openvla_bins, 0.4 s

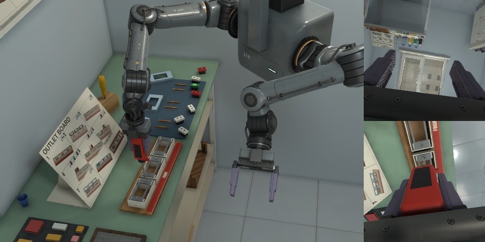R -154 97 1790, 7 79 61, 95 13 -27, 46. L 189 197 1316, -19 92 -34, 96 11 -24, 94. Base. Camera 1403, -7 -78 -62

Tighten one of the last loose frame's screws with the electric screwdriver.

129 133 132 128 128 128 100 128 128 128 128 128 128 255 128 128 128
